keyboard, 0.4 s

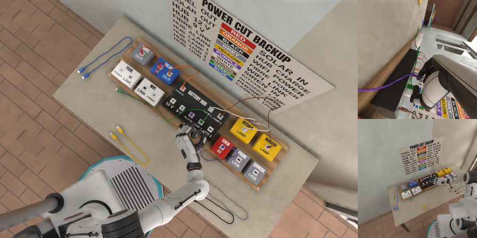R 87 1167 139, 51 39 77, -82 -6 57, 8, tips 24 45 155, 25 88 157, 9 62 105, -14 57 94, -31 56 84. Base. Camera 1277, 0 99 15, 100 0 0

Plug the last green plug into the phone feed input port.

> a30 r32 w1 i1 e3 x8 thumb 0 3 0 index 0 -5 0
